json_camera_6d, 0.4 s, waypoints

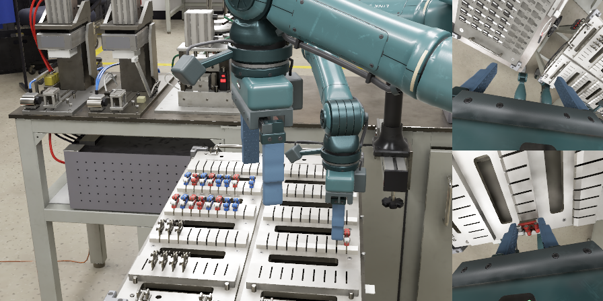R 202 138 1243, 2 93 36, 16 -36 92, 39. L 40 25 794, 2 93 37, -16 -36 92, 110. Base. Camera 1432, -2 -93 -37
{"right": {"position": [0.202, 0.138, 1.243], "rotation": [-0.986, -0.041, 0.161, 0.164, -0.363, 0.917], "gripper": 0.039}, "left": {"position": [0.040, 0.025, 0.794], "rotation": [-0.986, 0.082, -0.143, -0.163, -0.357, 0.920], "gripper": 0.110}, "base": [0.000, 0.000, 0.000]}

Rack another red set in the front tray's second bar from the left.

{"right": {"position": [0.202, 0.143, 1.245], "rotation": [-0.986, -0.041, 0.160, 0.164, -0.364, 0.917], "gripper": 0.000}, "left": {"position": [0.040, 0.025, 0.794], "rotation": [-0.986, 0.082, -0.143, -0.163, -0.357, 0.920], "gripper": 0.110}, "base": [0.000, 0.000, 0.000]}
